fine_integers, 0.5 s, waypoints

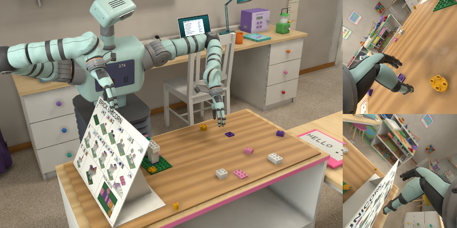R 515 -152 331, 3 0 -100, 100 0 3, 81, tips 13 -10 103, 18 89 104, 3 89 105. L 410 364 72, 2 -1 -100, -98 22 -3, 63, tips 13 -3 105, 20 -77 106, 5 -80 105. Base. Camera 1528 -441 797, -80 41 -45, 47 88 -4
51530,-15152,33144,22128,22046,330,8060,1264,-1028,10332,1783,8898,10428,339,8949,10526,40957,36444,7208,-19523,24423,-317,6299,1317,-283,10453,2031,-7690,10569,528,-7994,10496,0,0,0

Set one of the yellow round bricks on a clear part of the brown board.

51523,-15160,33149,22126,22041,337,8060,1259,-1023,10334,1785,8896,10429,338,8947,10527,39148,35410,7263,-11793,29048,-352,4234,1315,-1186,10460,2031,-6690,10569,528,-6788,10512,5,-3,0
